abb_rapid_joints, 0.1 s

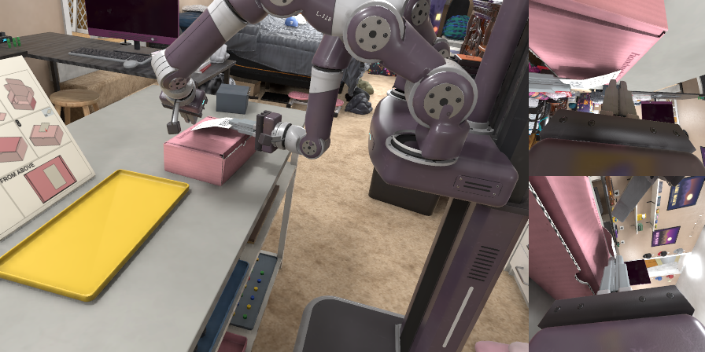R joints -47 47 44 88 58 -88 89, 494 -2 912, 98 -19 -3, 4 0 100, 1. L joints 2 57 3 76 -120 -55 48, 594 54 931, 14 -70 -70, 99 7 12, 5. Torso joints 698. Base. Camera 186 912 1283, 20 -86 -47, -96 -28 10
T_ROB_R: MoveAbsJ [-46.8,46.9,44.3,88.1,57.7,-87.7,89.1], vmax, fine, tool0;
T_ROB_R: g_MoveTo 0.7;
T_ROB_L: MoveAbsJ [2.5,56.6,3.3,75.6,-120.1,-54.9,47.8], vmax, fine, tool0;
T_ROB_L: g_MoveTo 5.3;
Set_torso [697.7];
Set_base [0.0,0.0,0.0];

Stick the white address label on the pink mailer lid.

T_ROB_R: MoveAbsJ [-46.8,46.3,44.4,88.8,57.7,-86.0,89.3], vmax, fine, tool0;
T_ROB_R: g_MoveTo 5.3;
T_ROB_L: g_MoveTo 7.7;
Set_base [-0.2,0.0,0.0];
